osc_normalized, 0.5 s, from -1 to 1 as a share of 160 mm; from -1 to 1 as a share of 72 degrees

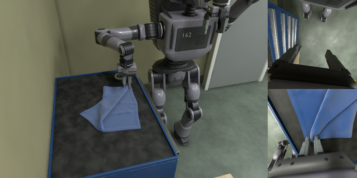R 343 -470 984, 0 -1 -100, -10 -99 1, 16. L 341 -7 1242, 0 0 -100, 0 100 0, 94. Camera 1252 -670 1620, -79 21 -58, 25 97 0

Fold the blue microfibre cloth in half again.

[0.000, 0.003, 0.000, 0.000, 0.000, 0.000, -0.12, 0.000, 0.000, 0.000, 0.000, 0.000, 0.000, -1.00]
